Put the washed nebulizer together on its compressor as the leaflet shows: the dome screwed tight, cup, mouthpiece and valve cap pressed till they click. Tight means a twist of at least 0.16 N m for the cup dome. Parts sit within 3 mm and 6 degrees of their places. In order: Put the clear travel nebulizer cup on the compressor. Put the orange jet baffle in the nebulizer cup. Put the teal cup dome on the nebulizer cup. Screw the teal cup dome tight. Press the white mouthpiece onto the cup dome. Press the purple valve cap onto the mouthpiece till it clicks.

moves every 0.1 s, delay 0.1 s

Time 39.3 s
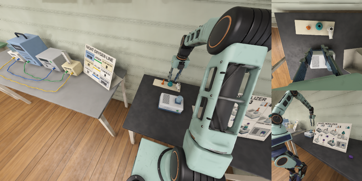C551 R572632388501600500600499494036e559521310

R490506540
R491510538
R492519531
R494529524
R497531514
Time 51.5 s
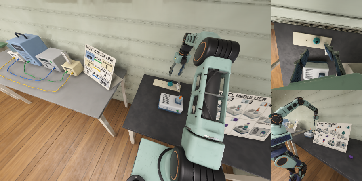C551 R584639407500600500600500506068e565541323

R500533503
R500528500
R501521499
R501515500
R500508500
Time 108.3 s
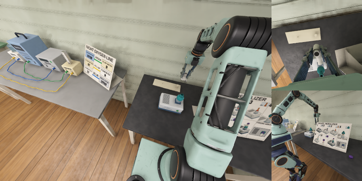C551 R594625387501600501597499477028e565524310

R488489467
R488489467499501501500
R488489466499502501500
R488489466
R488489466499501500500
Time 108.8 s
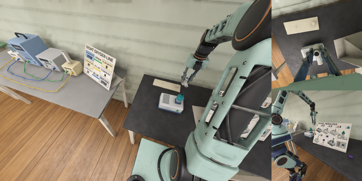C551 R587619367501600501597499474028e558508292

R488490466499502500500
R488492467
R490500472
R493507479
R497511489
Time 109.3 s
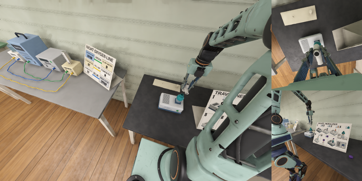C551 R582616352501600501596499472028e554502280

R499511495
R500507498
hold
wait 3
R501501501
R501502501
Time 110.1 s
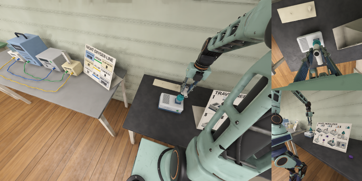C551 R582620350501600500596499472028e554502279

R501503500
R500503500
R500503500501501500500
R500504500
R501504499
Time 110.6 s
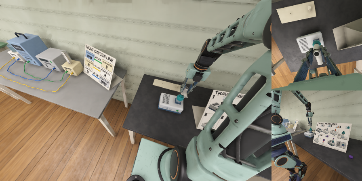C551 R582621350501600501596499472028e554502280

R500505500
R500505500
R500504500
R500504500
R500505500
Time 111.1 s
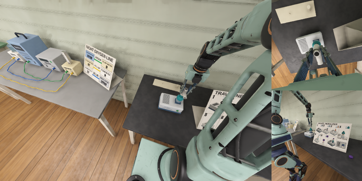C551 R582624350501600501596499471028e554502281

R500506501
R500500501
R500500499
R500500499
hold
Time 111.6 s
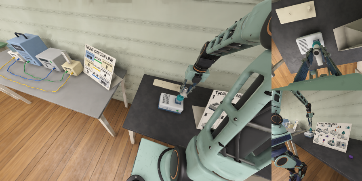C551 R582624350501600501596499471028e554503281

hold
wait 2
R499498499501500500500
R499496499503500499500
R499496498504500499500
R499499498503500499500
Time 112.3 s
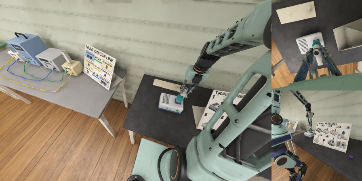C551 R582623350502600503596499471028e554502279

R499502499
R499503500
hold
hold
hold
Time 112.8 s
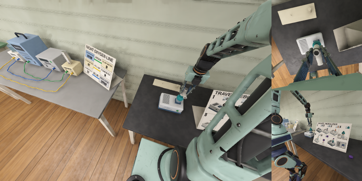C551 R582624349503600506596499471028e553501278

hold
R500501500
R500502500
R500503500
R500503500
R500502500
R500502500
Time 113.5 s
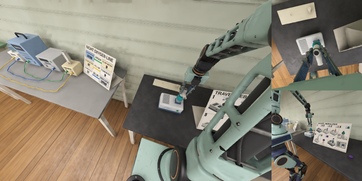C551 R582625349502600506596499471028e553501278

R500502500
R500503500
R500503500
R500503500
R500504500
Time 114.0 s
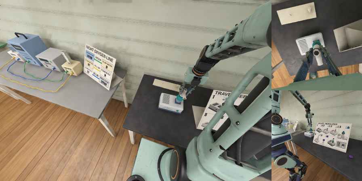C551 R582626349503600506596499471028e554502279

R500504500
R500504500
hold
R500503500
R500503500
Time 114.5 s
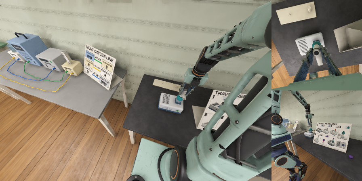C551 R582627349503600506596499471028e554502279

R500504500
R500505500
R500500500
hold
hold
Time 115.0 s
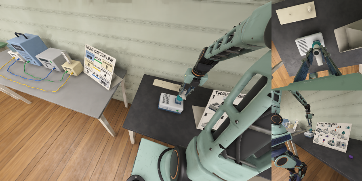C551 R582627349503600506596499471028e554502279

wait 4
R499500500
R499501500
hold
R500502500
R500503500
hold
R499504500
R500505500
R500506500
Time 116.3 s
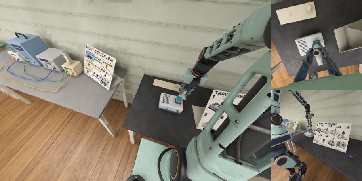C551 R582627349503600506596499471028e554502280

R500506500
R500506500
R500506500
hold
R500505500
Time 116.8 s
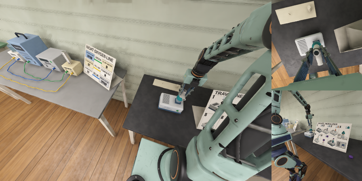C551 R582628350503600506596499471028e554502281

hold
R500505500
hold
hold
R500504500
R500503500
R500502500
R500501500
R500500500
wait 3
R500499500
hold
hold
R500499500500500500522
R500500500
hold
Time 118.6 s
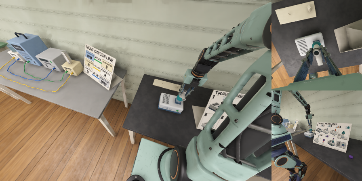C551 R582628349503600506596499471034e554502280

hold
hold
hold
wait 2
R500494500
R500488500
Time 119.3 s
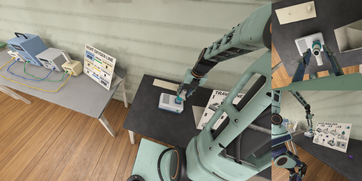C551 R582628349503600506596499471050e554502280

R499481500
R499476500
R500468500499499501500
R501464497498499501500
R501463492498499501500
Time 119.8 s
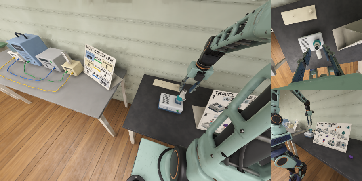C551 R582614349502600505596500472050e552500274

R501466486498499501500
R501472483498499501500
R501479482498499500500
R500486486
R500490490498500500500
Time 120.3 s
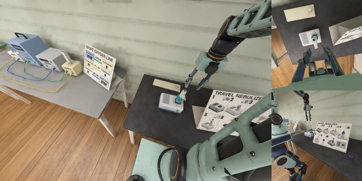C551 R582599341501600503597499474050e549497264

R500495495
hold
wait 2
B500496500
B500490500
B499483500
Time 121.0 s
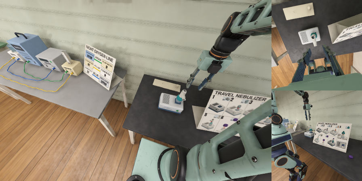C551 R582597339501600501597499474050e549497261

B499477500
R501500499 B499472500
B499469500
B499467500
B499466500
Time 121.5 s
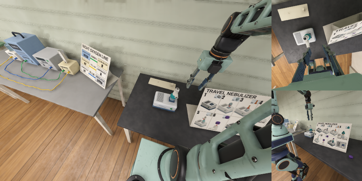C551 R582597339501600501597499474050e548497261

B499467500
B499470500
B499474500
B499479500
B499484500
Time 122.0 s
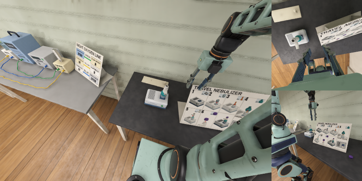C551 R582597339501600501597499474050e548497261

B500491500
hold
hold
hold
hold
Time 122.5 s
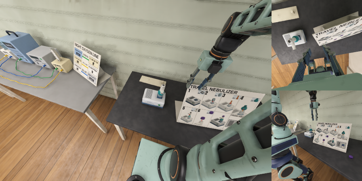C551 R582597339501600501597499474050e548497261

hold
hold
R506501496
R513503491
R519504485
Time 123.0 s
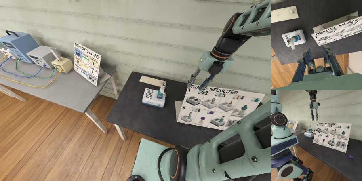C551 R585598337501600501597499474050e549497261

R524506481
R532508475
R538509472
R541509470
R541509470
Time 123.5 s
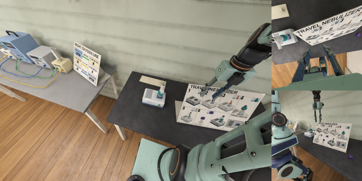C551 R600602326501600501597500474050e550497259

R542510471
R542512472
R542514474
R542516476
R543518478
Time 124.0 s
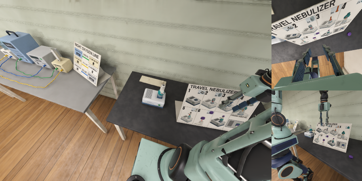C551 R623608310500600501597500474050e557498263

R542519480
R542520482
R542522483
R542523483
R543523483
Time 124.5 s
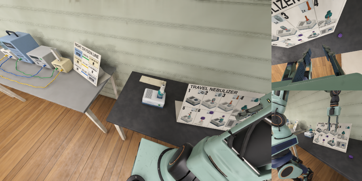C551 R646619300500600501597500474050e573504272

R543523483
R542523484
R542523484
R542524484
R541525486
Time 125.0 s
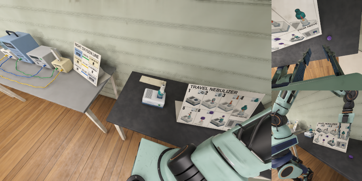C551 R672634290500600501597500474050e597519277

R539528487
R535533490
R529538493
R518537499
R509533503
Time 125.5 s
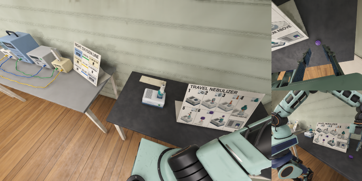C551 R688650285500600501597500474050e611534276

R504525504
R502518503
R501509502
R500503501
hold
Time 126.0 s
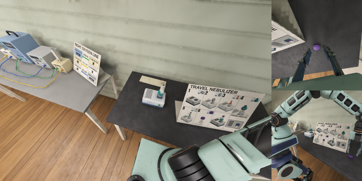C551 R690660286501600501597499474050e616542277

hold
R499502500
R499505499
R499508499
R498510499
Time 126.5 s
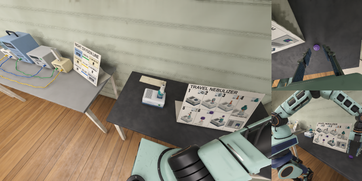C551 R690662286501600501597499474050e616542277

R498513499
R499515499
R500514499
R500512500
R500509500
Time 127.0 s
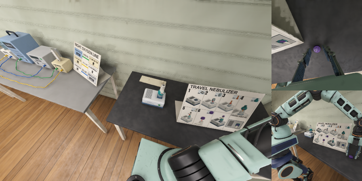C551 R689669286501600501597499474050e618545277

R500506500
R500503500
hold
hold
R500500500500500500460
R500500500500500500460
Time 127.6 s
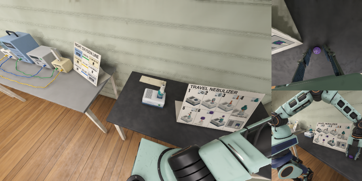C551 R689671286501600501597499474050e619547278

R501500499500500500460
R501500499500500500461
R500500500
hold
hold
hold
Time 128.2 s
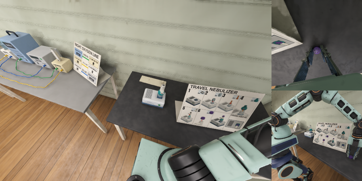C551 R689671286501600501597499474029e619547277

R500493499
R500484498
R499475497
R498468497
R496460498e486478500
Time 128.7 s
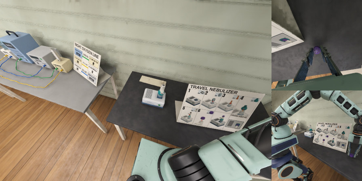C551 R689661285502600501597499474029e616540276

R494453499
R488451502
R480455503
R472461508500498501500
R465466512499496501500
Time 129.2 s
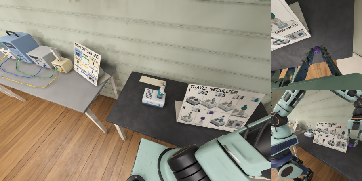C551 R680637286502600501597499475029e603524275

R460470514499495501500
R458474514500495501500
R458476515500495501500
R458477515500495501500
R458476516500495501500
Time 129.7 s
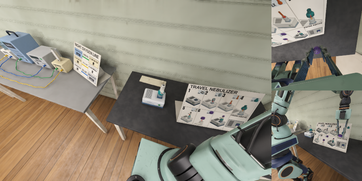C551 R660623293502600501599498483029e586511274

R458476516500495502500
R458475516499495502500
R457475517499495501500
R456477517500495501500
R456479517500496501500
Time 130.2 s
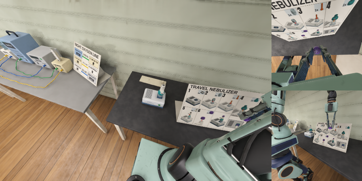C551 R637610302501600501600499492029e567501267

R457481518500496501500
R457483520500495501500
R457487522500495501500
R457491525500495501500
R456493527500495501500
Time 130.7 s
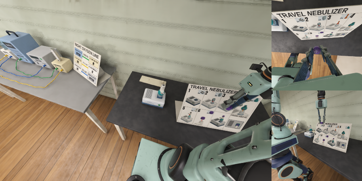C551 R613601312501600501600499501029e552497258

R457494527500496501500
R457495527500496501500
R457496528500495501500
R458496528500495501500
R459496528501495501500
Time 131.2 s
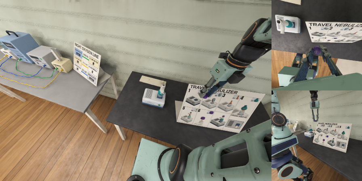C551 R589598327501600500600499510029e547496255

R460497529501495501500
R460498531500495501500
R461499533500496500500
R462500535501496500500
R464502535501497501500
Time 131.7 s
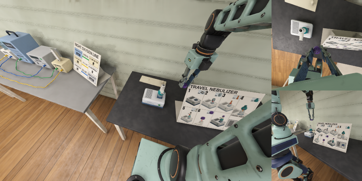C551 R564596346501600500598499519029e547497263

R466505535
R469514535
R473523531501499500500
R483530519
R493532507
